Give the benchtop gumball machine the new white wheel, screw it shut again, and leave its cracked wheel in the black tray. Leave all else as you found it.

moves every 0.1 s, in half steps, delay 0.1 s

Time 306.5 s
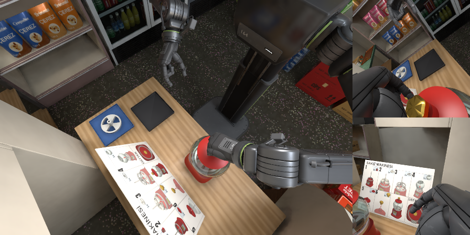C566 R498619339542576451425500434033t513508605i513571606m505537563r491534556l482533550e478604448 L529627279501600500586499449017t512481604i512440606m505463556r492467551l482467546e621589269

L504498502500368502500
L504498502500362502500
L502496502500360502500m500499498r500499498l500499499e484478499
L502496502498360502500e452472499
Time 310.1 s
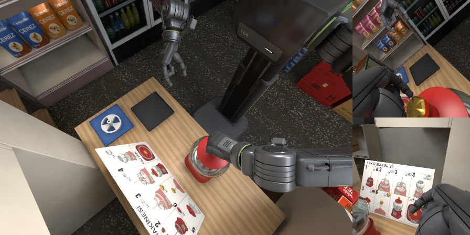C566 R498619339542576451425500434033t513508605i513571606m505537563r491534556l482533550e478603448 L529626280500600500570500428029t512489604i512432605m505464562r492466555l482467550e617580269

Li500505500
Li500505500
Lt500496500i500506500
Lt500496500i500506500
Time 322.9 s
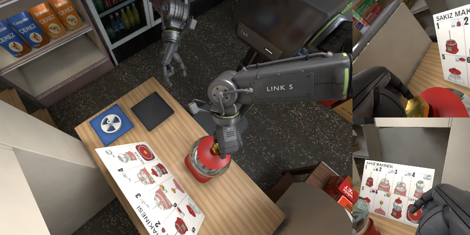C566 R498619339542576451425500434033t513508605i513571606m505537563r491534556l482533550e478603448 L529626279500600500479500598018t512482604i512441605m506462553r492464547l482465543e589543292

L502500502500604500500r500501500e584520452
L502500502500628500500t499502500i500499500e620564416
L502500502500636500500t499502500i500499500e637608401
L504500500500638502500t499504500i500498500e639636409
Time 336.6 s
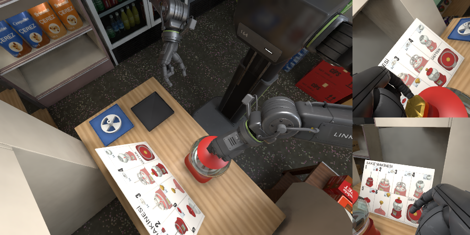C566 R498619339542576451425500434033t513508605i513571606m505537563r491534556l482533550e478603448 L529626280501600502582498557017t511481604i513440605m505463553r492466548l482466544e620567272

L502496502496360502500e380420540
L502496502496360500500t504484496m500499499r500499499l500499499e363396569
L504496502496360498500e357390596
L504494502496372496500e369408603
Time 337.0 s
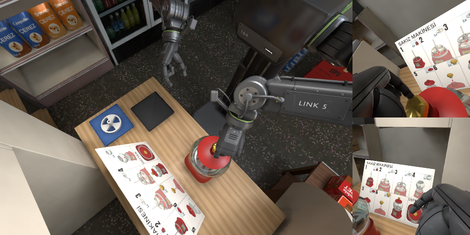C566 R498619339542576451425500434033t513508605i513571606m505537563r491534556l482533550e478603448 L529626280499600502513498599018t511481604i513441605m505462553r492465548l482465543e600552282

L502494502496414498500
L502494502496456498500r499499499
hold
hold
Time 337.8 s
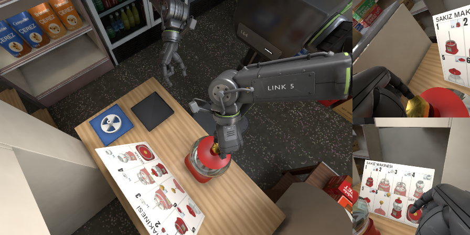C566 R498619339542576451425500434033t513508605i513571606m505537563r491534556l482533550e478603448 L529626280500600500482500598018t513482604i513441605m505462552r491464547l482465543e590543291

L500500500502604500500e583520450
L500502502502628500500t499502500i500499500e618564416
L502502502502638500500t499502500i500499500e637608403
L504500500500638502500t499504500i500497500e638632413
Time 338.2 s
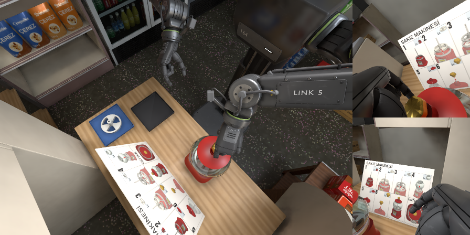C566 R498619339542576451425500434033t513508605i513571606m505537563r491534556l482533550e478603448 L528626280502600501548498588022t512484604i512437605m505462552r491464547l482465543e607551280

L506498496498638504500t500505500i500495500m500501504r500501503l500501503
L506498496500636504500i500495500m500501505
L502496498500636504500i500497500m500502507r500502506l501502505
L500496500500634504500m500501506l500500503e529562484
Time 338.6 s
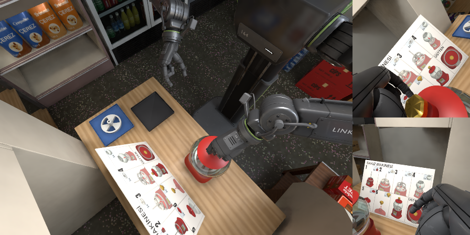C566 R498619339542576451425500434033t513508605i513571606m505537563r491534556l482533550e478603448 L529626280503600500597497525028t512489604i512433605m505463557r491465550l482466546e624567272

L498496500502632504500r500500503
L500498498502634504500m500500503r500500502l500500501
L500498502504634504500l501501502
L498498504506604504500r500500502
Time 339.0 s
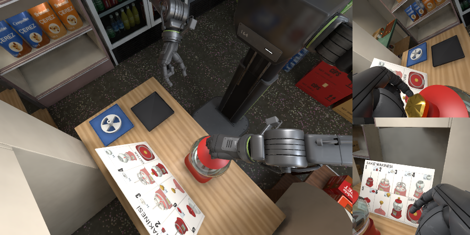C566 R498619339542576451425500434033t513508605i513571606m505537563r491534556l482533550e478603448 L529626279502600498586497449028t512489604i512433605m505464562r491466554l482467549e621576270

L498496506506560504500
L500498506
hold
hold
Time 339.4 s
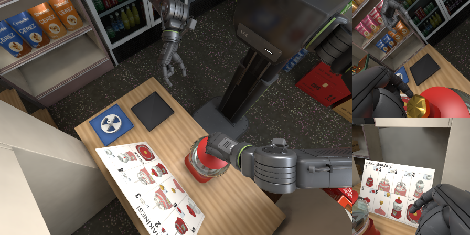C566 R498619339542576451425500434033t513508605i513571606m505537563r491534556l482533550e478603448 L529626280500600500570500428028t512489604i512433605m505464562r491466555l482467550e617579270

hold
Lt500495500i500505500
hold
Li500505500
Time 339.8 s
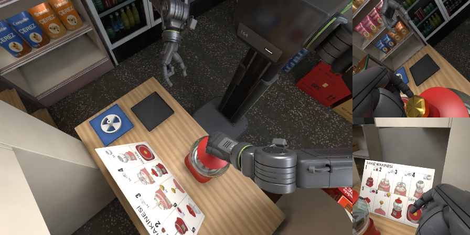C566 R498619339542576451425500434033t513508605i513571606m505537563r491534556l482533550e478603448 L529626279500600501570500428024t512486604i513436605m505464562r491466555l482467550e616579269

Lt500496500i500505500
Lt500496500i500505500
Lt500496500i500506500
L502498502500494500500t500498500i500503500
L502498502500484500500t501492499i501510498m500500499r500500499l500500499
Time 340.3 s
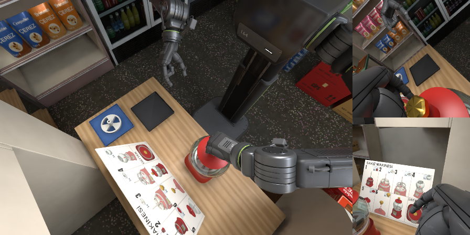C566 R498619339542576451425500434033t513508605i513571606m505537563r491534556l482533550e478603448 L529626280500600501570500429019t512483605i512439606m505464562r491466555l482467550e617579270

L502498502498460500500t502485496i502516495m500500497r500500498l500500498e524484503
L504498500498422498500t502482495i502519494l501500498
L504498500498388500500t502484496i502516496m500500497r500500498l501499498
L504496502500372502500t503483496i503517495m500500497r500500498l501499498
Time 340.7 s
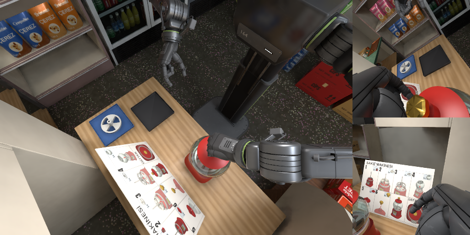C566 R498619339542576451425500434033t513508605i513571606m505537563r491534556l482533550e478603448 L529626279502600499592498461017t512481604i512441605m505464559r491466553l482467548e623575270

L504496504500368504500t502484496r500500498
L504496504500366504500m500500497r500500498l500500498e490464509
L502496504500362502500r500500498l500500498
L502494504498360502500e428460510
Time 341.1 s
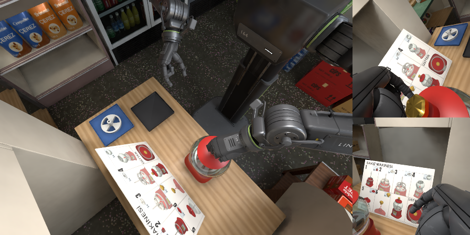C566 R498619339542576451425500434033t513508605i513571606m505537563r491534556l482533550e478603448 L529626279502600501592498539016t510481604i514440605m505464556r491466551l482466545e623569272

L500494504496358502500t505485496i501518495m500500498r500499498l500500498e401442519
L500494504496358500500e376412543
L500494504496360500500e362390571
L500494504496360498500m500499499r500499498l500499499e355386600
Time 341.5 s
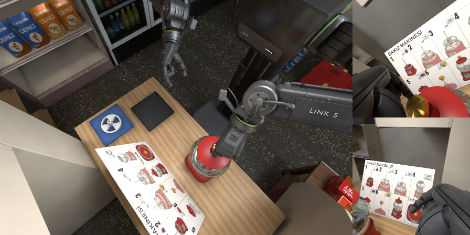C566 R498619339542576451425500434033t513508605i513571606m505537563r491534556l482533550e478603448 L529626280500600502533498594017t511481604i512440605m505464554r492465549l482466544e605556278

L500494502494372498500e369406605
L500492502494412498500
Le452474543
hold
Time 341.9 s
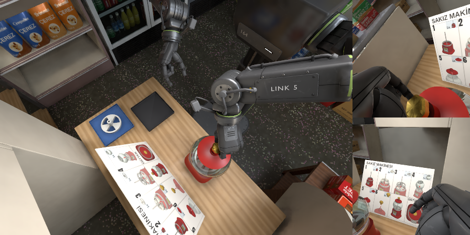C566 R498619339542576451425500434033t513508605i513571606m505537563r491534556l482533550e478603448 L529626280500600500477500597017t511481604i512440605m505463553r492464547l482465543e589544291

L502494500500496500500
hold
Li502515496m500499499r500499499
L500496502500510500500t502493499i501507499e500494506
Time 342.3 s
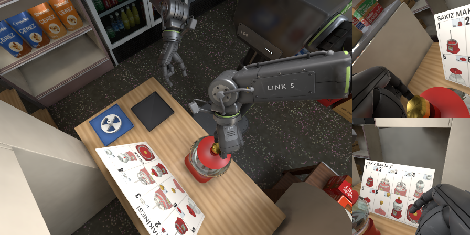C566 R498619339542576451425500434033t513508605i513571606m505537563r491534556l482533550e478603448 L529626280500600500475500597018t512482604i512441605m505463553r492464547l482465543e589544292

L500498502500522500500t500501500i500499500m500501500r500501500e508490504
L500498500500556500500m500501501r500501500
L500500500500594500500t499502500i500499500e572510460
L500500502500622500500t499502500i500499500e610552424
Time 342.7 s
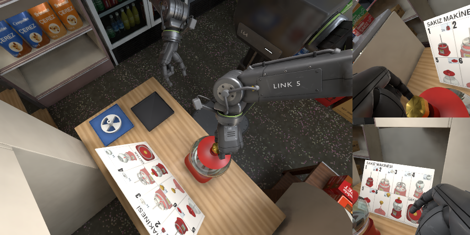C566 R498619339542576451425500434033t513508605i513571606m505537563r491534556l482533550e478603448 L529626280500600500495500600020t512484604i512439605m505463553r492465547l482465543e591542292

L502500502502636502500t500504500i500497500e635596403
L504500500500638502500t501505500i501494500m500500504r500502502l500500502e641630404
L506498496500638502500i501494500m500500505r500501505l500501503
L506498496498638504500i501496500m500500505r500501504l501502505e604606456
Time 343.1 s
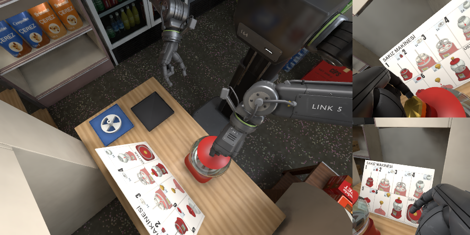C566 R498619339542576451425500434033t513508605i513571606m505537563r491534556l482533550e478603448 L529626280502600501575498566028t512488604i512433605m505463556r492466549l482466544e616560275

L502496498500636504500i500499500m500500505r500500503l500501503
L500496500500634504500m500500504r500500502l500500503
L500496498500632504500l500500502
L498496498502634504500r500500502
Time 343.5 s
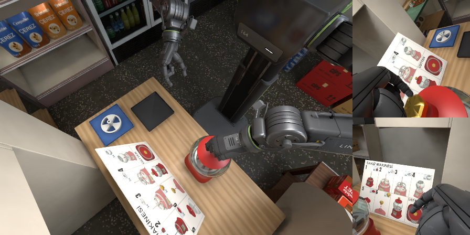C566 R498619339542576451425500434033t513508605i513571606m505537563r491534556l482533550e478603448 L529626280503600499600497492029t512489604i512432605m505463562r492466553l482467548e625571271

L498498500504638504500m500500501
L498498504506616504500r500500502l501500501
L498496506506572506500
L500496506504532504500
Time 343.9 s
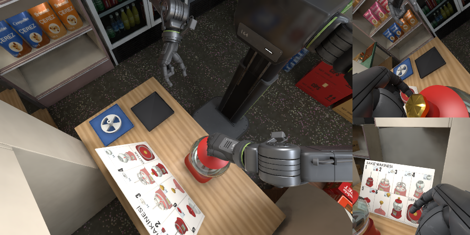C566 R498620339542576451425500434033t513508605i513571606m505537563r491534556l482533550e478603448 L529626279500600500573500431029t512489604i512432605m505463562r492466555l482467550e617578270

Lr500500501
L504498504500502500500
hold
Lt500497500i500503500
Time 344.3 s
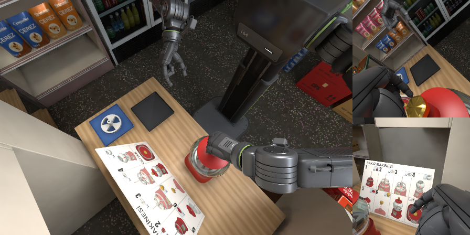C566 R498619339542576451425500434033t513508605i513571606m505537563r491534556l482533550e478603448 L529625280500600500570501428029t512489604i512432605m505463562r492466555l483467550e617579270

L500500502t500495500i500505500
Li500505500
Lt500496500i500505500
Lt500496500i500505500
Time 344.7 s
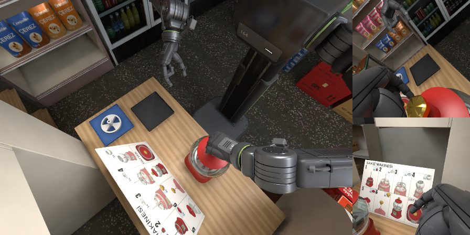C566 R498619339542576451425500434033t513508605i513571606m505537563r491534556l482533550e478603448 L529626280500600500570500428022t512485604i512437605m505463562r492466555l483467550e617579270

Li500505500
Lt500499500i500501500
Lt501496500i501506499m500500499
Lt501491499i501510498m500500497r500500498l500500498
Lt502487498i502514497
L502500502500498500500t501487497m500500497r500500497
L502498502500488500500t501485496i502515496m500500497l500500498
